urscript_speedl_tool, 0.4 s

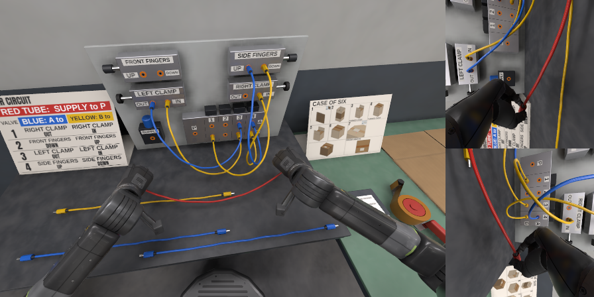R 232 516 383, 52 70 48, -64 -5 77, 2, tips 14 34 124, 16 59 125, 6 45 63, -10 41 56, -22 42 51. L -286 516 311, -63 70 33, -41 5 -91, 2, tips 14 -34 124, 16 -58 126, 6 -45 63, -10 -42 56, -22 -42 51. Base. Head 0 48. Camera 620, 0 74 67, 100 0 0

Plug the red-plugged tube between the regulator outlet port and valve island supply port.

speedl(in_tool([0.033, 0.032, -0.113, -0.50, 0.10, -0.42]), a=5) # right
rq_move(254) # right
set_thumb([-0.002, 0.003, 0.000]) # right
set_index([0.000, -0.005, -0.002]) # right
set_middle([0.000, 0.000, 0.000]) # right
set_ring([0.001, 0.004, -0.001]) # right
set_little([0.000, 0.000, 0.000]) # right
speedl(in_tool([-0.053, -0.047, -0.020, 0.44, 0.05, 0.37]), a=5) # left
rq_move(255) # left
set_thumb([0.002, -0.002, -0.003]) # left
set_index([0.002, 0.005, -0.005]) # left
set_middle([0.000, 0.000, 0.000]) # left
set_ring([0.000, 0.000, 0.000]) # left
set_little([0.000, 0.000, 0.000]) # left
set_base([0.000, 0.000, 0.000])
set_head([0.00, 0.00])
